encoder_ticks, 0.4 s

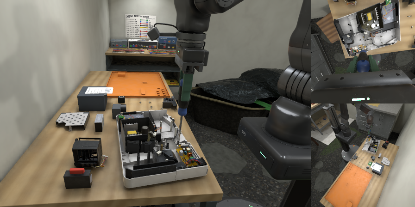R joints -19 20 98 0 62 19, 457 66 204, 0 0 -100, -1 -100 0, 32. Torso joints 490. Camera 566 523 379, -7 -91 -41, -100 6 5
1835,2278,3160,2048,2754,2266,32,490

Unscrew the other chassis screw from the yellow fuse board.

1833,2263,3144,2048,2785,2279,22,490
